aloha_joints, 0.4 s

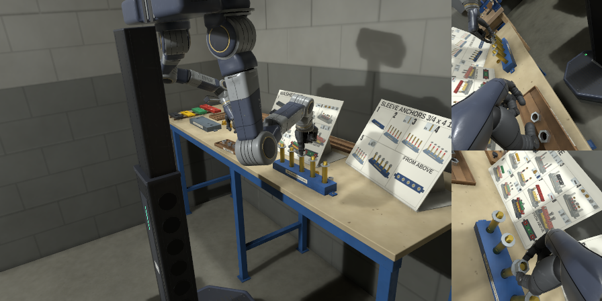R joints 65 14 -87 96 24 -60 -17, 442 -72 123, 0 1 -100, 77 63 1, 10, tips 15 28 124, 16 62 125, 7 45 63, -10 42 56, -22 41 51. L joints 77 61 -105 63 107 -74 -110, 383 370 101, 0 0 -100, 0 100 0, 19, tips 17 -23 107, 17 -71 108, 6 -43 74, -10 -40 66, -21 -39 59. Torso joints 809. Base. Camera -357 -979 595, 43 83 -35, 87 -48 -8
[1.345, 1.067, -1.828, 1.094, 1.874, -1.284, -1.916, 0.20, 0.017, -0.023, 0.107, 0.017, -0.071, 0.108, 0.006, -0.043, 0.074, -0.010, -0.040, 0.066, -0.021, -0.039, 0.059, 1.130, 0.241, -1.526, 1.672, 0.427, -1.050, -0.303, 0.11, 0.015, 0.028, 0.124, 0.016, 0.062, 0.125, 0.007, 0.045, 0.063, -0.010, 0.042, 0.056, -0.022, 0.041, 0.051, 0.809, 0.000, 0.000, 0.000]

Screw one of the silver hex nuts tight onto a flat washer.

[1.344, 1.067, -1.828, 1.093, 1.874, -1.284, -1.915, 0.20, 0.017, -0.023, 0.107, 0.016, -0.071, 0.107, 0.006, -0.043, 0.073, -0.010, -0.040, 0.065, -0.021, -0.039, 0.059, 1.382, 0.012, -1.840, 1.707, -0.275, -1.120, 0.476, 0.00, 0.016, 0.039, 0.121, 0.017, 0.051, 0.122, 0.007, 0.045, 0.063, -0.011, 0.042, 0.056, -0.021, 0.041, 0.051, 0.809, 0.000, 0.000, 0.000]
